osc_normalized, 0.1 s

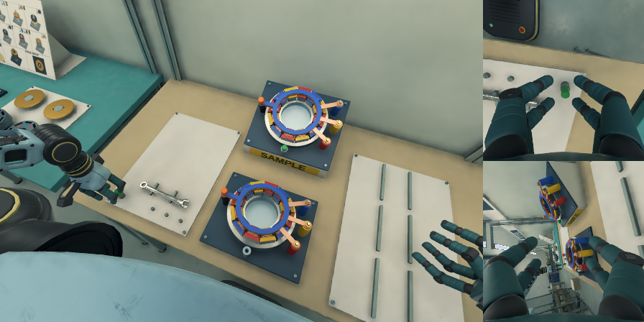R 364 -287 1065, 54 80 -26, -14 -22 -97, 69, tips 19 -43 131, 19 43 131, -19 42 131, -19 -42 131. L 233 476 952, 0 0 -100, -13 99 0, 27, tips 19 22 131, 19 -22 131, -19 -21 131, -19 21 131. Base. Camera 117 27 1531, 51 21 -83, 38 -93 0

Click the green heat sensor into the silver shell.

[0.000, 0.000, 0.000, 0.000, 0.000, 0.000, -0.24, 0.000, 0.000, 0.000, 0.000, 0.000, 0.000, 0.000, 0.000, 0.000, 0.000, 0.000, 0.000, 0.000, 0.000, 0.000, 0.000, 0.000, 0.000, 0.50, 0.000, 0.000, 0.000, 0.000, 0.000, 0.000, 0.000, 0.000, 0.000, 0.000, 0.000, 0.000, 0.000, 0.000, 0.000]
